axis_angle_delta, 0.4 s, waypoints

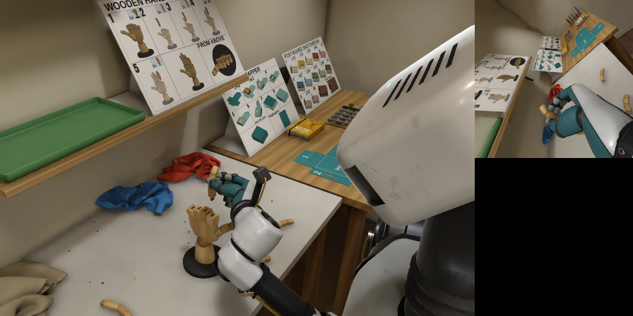R 437 -391 268, 98 -21 -2, -21 -93 -29, 10, tips 15 34 124, 23 59 125, 6 60 125, -10 43 56, -22 42 51. Base. Camera 61 258 761, 38 -78 -50, -90 -44 0

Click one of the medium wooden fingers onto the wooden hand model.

position: 0.0 0.0 -2.3; rotation: -0.82 0.21 0.53 0.1; gripper: 0.0; thumb: 0.3 1.7 -0.6; index: -0.1 -0.9 -0.3; middle: 0.0 -0.8 -0.3; ring: 0.0 0.0 0.0; little: 0.0 0.0 0.0
base: 0.0 0.0 0.0
